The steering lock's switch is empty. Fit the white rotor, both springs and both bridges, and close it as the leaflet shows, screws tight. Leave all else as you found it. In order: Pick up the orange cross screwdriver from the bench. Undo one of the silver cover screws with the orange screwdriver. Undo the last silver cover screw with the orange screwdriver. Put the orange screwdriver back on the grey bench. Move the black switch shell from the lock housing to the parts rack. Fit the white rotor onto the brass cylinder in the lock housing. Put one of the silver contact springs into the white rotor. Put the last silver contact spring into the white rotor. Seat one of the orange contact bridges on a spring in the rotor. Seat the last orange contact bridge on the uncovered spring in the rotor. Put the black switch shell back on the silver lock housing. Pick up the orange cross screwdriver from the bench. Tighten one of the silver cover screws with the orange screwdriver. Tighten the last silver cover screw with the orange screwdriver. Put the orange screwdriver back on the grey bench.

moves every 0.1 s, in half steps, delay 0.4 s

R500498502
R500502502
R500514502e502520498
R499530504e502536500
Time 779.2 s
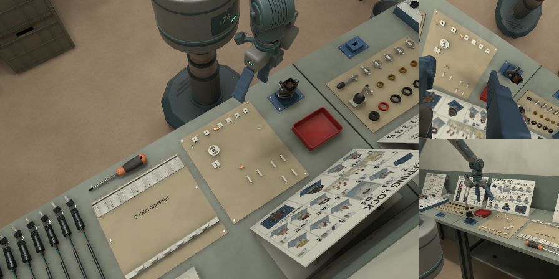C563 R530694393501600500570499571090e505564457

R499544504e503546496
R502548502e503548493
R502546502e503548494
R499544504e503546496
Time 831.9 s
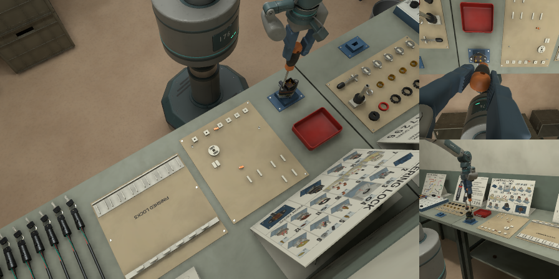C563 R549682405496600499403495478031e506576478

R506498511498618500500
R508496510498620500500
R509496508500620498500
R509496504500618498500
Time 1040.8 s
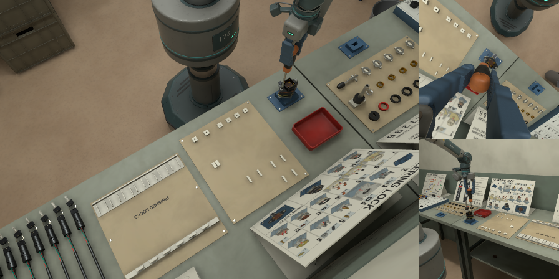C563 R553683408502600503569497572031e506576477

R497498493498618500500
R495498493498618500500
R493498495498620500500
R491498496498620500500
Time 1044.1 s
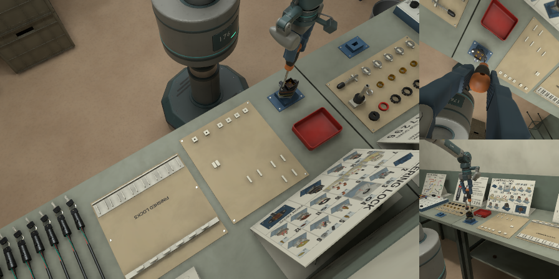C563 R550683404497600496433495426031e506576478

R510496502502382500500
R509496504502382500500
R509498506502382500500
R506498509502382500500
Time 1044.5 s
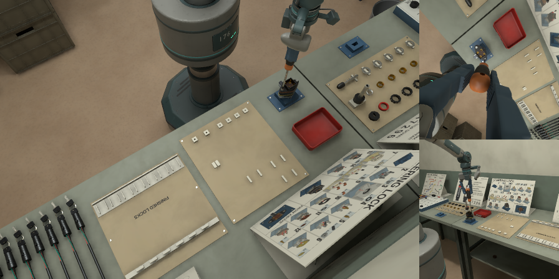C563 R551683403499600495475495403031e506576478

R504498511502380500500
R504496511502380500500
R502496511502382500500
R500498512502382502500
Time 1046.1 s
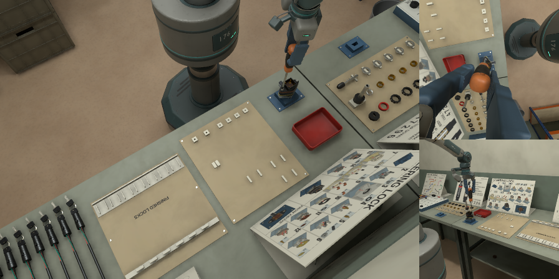C563 R551682408499600503482496598031e506576478

R498502502498484500500
R501502504498546500500
R505500507498594500500
R507500507498616500500
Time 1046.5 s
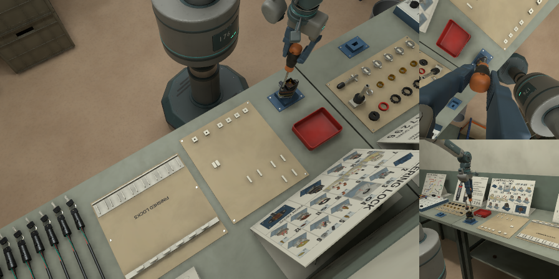C563 R549683407496600502415496553031e506576478

R507500507496618499500
R507500505496618499500
R510500502496620499500
R508498500498620500500
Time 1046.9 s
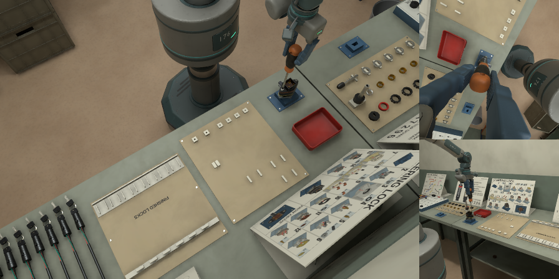C563 R550683408497600503445496584031e506576477

R509498498498618498500
R507498495496618497500
R505498495498620500500
R503498494498620500500
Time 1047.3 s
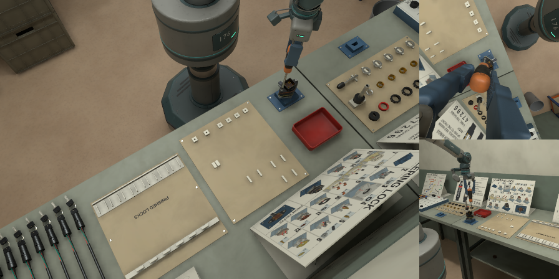C563 R552683408500600503531497595031e506576478

R502498492496618499500
R499498494496618499500
R497498493498618498500
R495498493498618498500
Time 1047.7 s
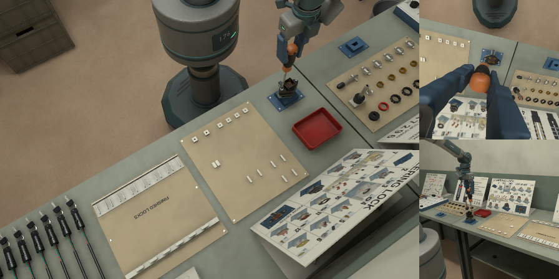C563 R554683407503600501594497535031e506576477

R493500495498620500500
R491500496498620500500
R490500498498620500500
R490500500498618500500
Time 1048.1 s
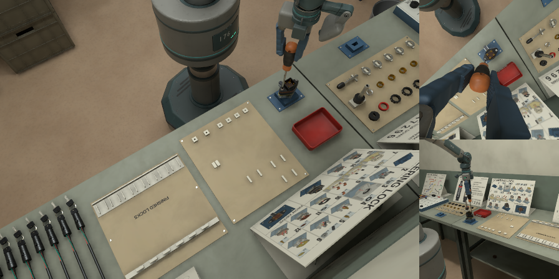C563 R554683405503600498586496449031e506576478

R489500502498618500500
R489500504498620500500
R491500504498612500500
R493500505498568500500
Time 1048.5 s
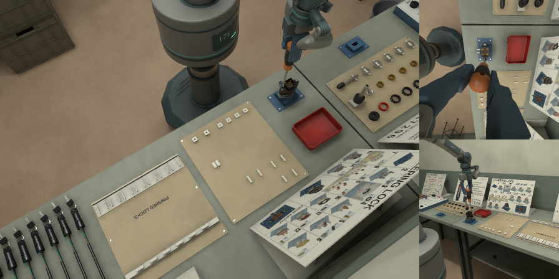C563 R552683403500600495514495401031e506576478

R497500504498524500500
hold
R500500500500500500500
hold
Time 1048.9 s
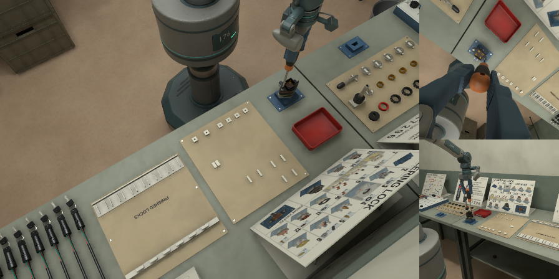C563 R550683404497600496437495423031e506576477

hold
hold
hold
R500496502
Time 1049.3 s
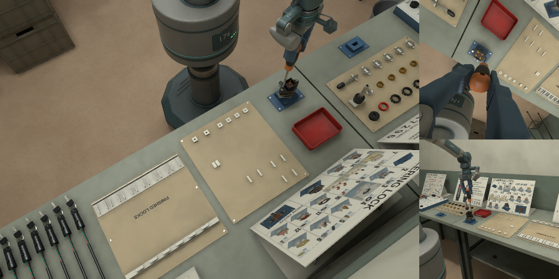C563 R550683404497600497433495426031e506576477

R500494502500490500500
R502494500500450500500
R506494499500406500500
R508496500500384502500
R510496502502380500500
R509498504502380500500
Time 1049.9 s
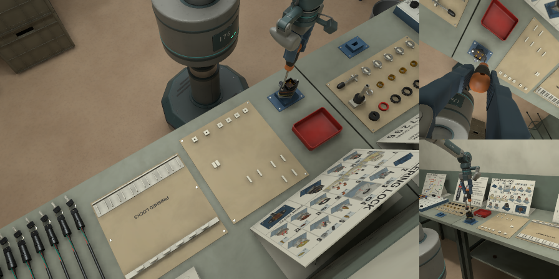C563 R550683404497600497435496424031e506576477

R507498505502382500500
R508498510502382500500
R506496511502382502500
R504498511502380502500
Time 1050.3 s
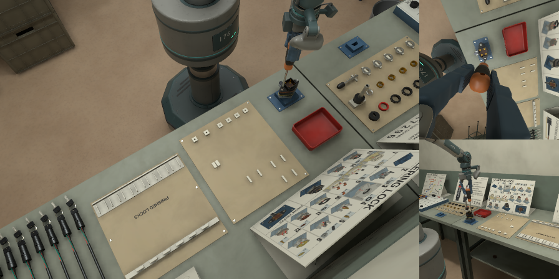C563 R552683403500600496508496400031e506576478

R502498513502380500500
R498498512502382500500
R496496511502382502500
R496496511502382502500
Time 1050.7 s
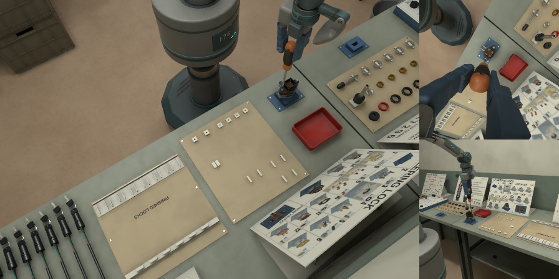C563 R554683405503600497583496444031e506576478

R494498511502380502500
R492498509502380502500
R489498506502382502500
R489498504502382502500
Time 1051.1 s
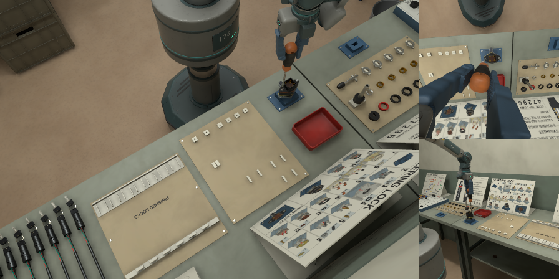C563 R554683407504600501596496529031e505576478

R487498502502380502500
R490498500502380502500
R490496498500382502500
R491498496500382502500
